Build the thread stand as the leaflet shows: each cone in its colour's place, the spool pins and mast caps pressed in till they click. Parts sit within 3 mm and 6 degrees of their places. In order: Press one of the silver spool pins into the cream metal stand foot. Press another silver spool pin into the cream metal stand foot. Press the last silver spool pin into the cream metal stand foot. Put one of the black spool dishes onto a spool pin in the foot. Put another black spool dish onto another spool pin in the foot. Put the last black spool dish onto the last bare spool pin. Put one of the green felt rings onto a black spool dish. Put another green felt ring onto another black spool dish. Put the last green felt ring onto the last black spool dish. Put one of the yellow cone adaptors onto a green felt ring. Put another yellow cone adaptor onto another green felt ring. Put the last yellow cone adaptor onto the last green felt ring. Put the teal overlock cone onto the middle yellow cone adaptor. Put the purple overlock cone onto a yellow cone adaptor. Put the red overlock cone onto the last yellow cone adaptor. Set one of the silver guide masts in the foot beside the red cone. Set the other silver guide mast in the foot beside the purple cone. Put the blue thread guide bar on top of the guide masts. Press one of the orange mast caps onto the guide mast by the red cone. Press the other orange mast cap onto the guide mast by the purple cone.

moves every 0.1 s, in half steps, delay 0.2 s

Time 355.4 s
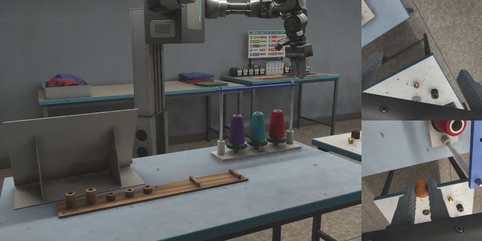C514 R625547616518598508461500592019e567459575 L643556692500600500534500594110e618469744

R491498591
R491514566
R494528536
R500522510
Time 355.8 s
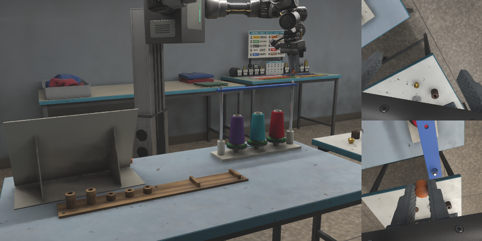C514 R624546633518598508460500592019e571459587 L643556692500600500534500594110e618469744

R500508500
hold
hold
hold
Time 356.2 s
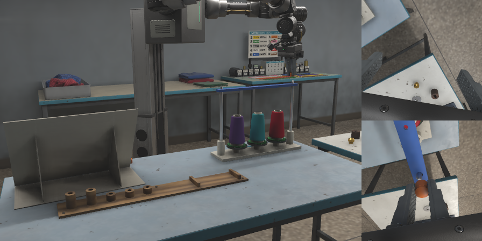C514 R624550636518598508461500592019e572461589 L643556692500600500534500594110e618469744

R500500500
hold
hold
hold
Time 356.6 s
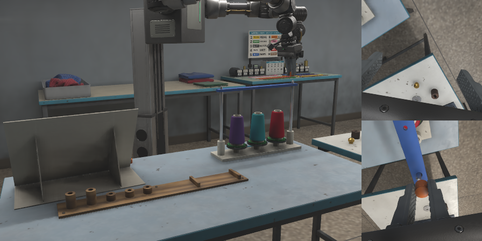C514 R624550636518598508461500592019e572461589 L643556692500600500534500594110e618469744

hold
R500502498
R503506495
R505510495
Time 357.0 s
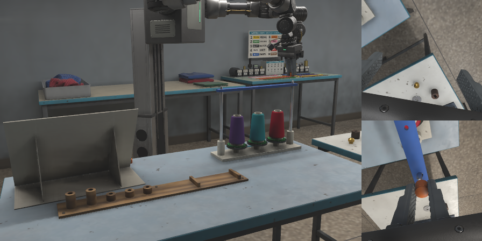C514 R624550636518598508461500592019e572461589 L643556692500600500534500594110e618469744

R504512497
R502510500
R500506502
R500504502
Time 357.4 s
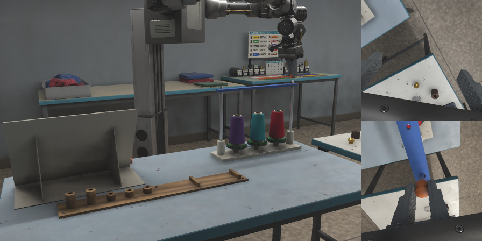C514 R625552635518598508461500592019e572463589 L643556692500600500534500594110e618469744

hold
hold
hold
hold
